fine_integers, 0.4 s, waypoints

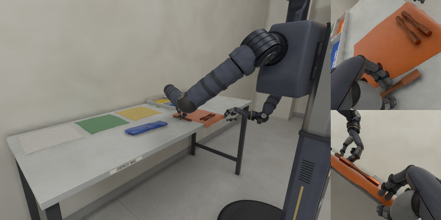R 418 -154 794, 68 46 -57, 47 32 82, 13, tips 15 33 124, 24 61 125, 6 61 125, -10 41 66, -21 39 59. L 570 125 819, 0 -4 -100, -23 97 -4, 22, tips 15 -28 125, 23 -66 125, 6 -66 125, -10 -40 66, -21 -39 59. Base. Camera -277 908 1211, 76 -58 -29, -61 -80 0
41778,-15405,79369,11524,21716,11337,1256,1453,3311,12429,2416,6068,12522,599,6066,12543,-996,4056,6569,-2111,3917,5935,57048,12511,81915,-3680,31193,-556,2223,1505,-2837,12482,2343,-6559,12547,647,-6561,12531,-1006,-4044,6602,-2109,-3927,5941,0,0,0

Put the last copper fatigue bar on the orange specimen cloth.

41782,-15413,79364,11524,21716,11338,1278,1465,3367,12437,2414,5988,12516,597,6070,12540,-999,4057,6582,-2163,3918,5942,57040,12390,81437,-3676,31193,-553,2052,1514,-3166,12484,2342,-6312,12546,647,-6315,12530,-1009,-4049,6584,-2069,-3895,5898,-1,1,0
